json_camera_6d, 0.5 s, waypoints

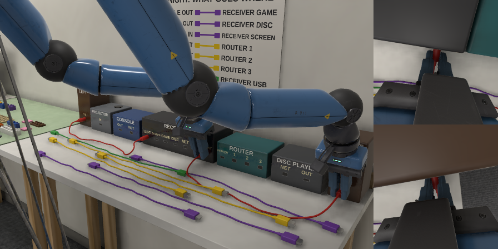R 352 152 843, 20 83 52, 79 18 -59, 13. L 41 82 1067, 20 83 52, 79 18 -59, 13. Base. Camera 426, 0 -96 -29
{"right": {"position": [0.352, 0.152, 0.843], "rotation": [0.587, -0.523, 0.618, 0.785, 0.181, -0.592], "gripper": 0.013}, "left": {"position": [0.041, 0.082, 1.067], "rotation": [0.584, -0.530, 0.614, 0.786, 0.183, -0.590], "gripper": 0.013}, "base": [0.000, 0.000, 0.000]}

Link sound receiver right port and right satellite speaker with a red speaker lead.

{"right": {"position": [0.358, 0.151, 0.850], "rotation": [0.588, -0.522, 0.618, 0.785, 0.181, -0.593], "gripper": 0.000}, "left": {"position": [0.043, 0.082, 1.071], "rotation": [0.583, -0.537, 0.610, 0.787, 0.183, -0.590], "gripper": 0.000}, "base": [0.000, 0.000, 0.000]}
